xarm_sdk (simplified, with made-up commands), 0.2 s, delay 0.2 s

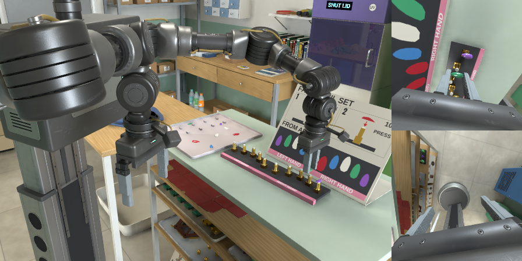R 363 -136 1097, 0 0 -100, 0 -100 0, 110. L 598 406 932, 0 0 -100, -36 -93 0, 28. Base. Camera 754 -617 1489, -45 80 -40, 87 49 -1
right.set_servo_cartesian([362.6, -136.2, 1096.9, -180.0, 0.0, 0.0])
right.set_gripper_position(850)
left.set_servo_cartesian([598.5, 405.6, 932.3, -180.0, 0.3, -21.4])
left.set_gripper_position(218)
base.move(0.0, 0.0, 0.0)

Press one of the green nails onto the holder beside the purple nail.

right.set_servo_cartesian([361.9, -135.4, 1097.2, -180.0, 0.0, 0.0])
left.set_servo_cartesian([602.9, 405.4, 930.4, -179.8, 0.0, -21.7])
left.set_gripper_position(172)
base.move(0.2, 0.0, 0.0)
